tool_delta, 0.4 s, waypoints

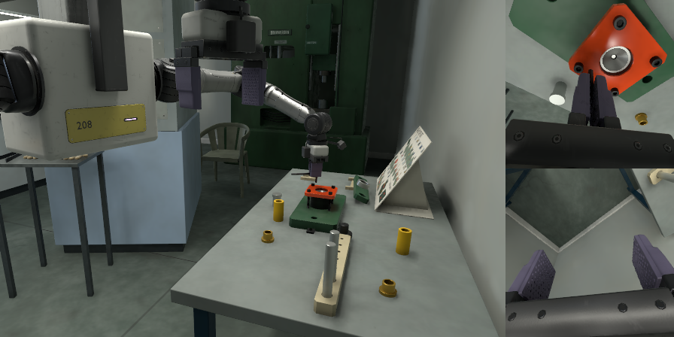R -39 30 484, 0 100 0, 75 0 66, 94. L 223 328 1182, 0 100 0, 16 0 -99, 5. Base. Camera 1288, 0 26 97, 100 -1 0

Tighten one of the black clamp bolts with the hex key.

R500500500 L510532497500500440495
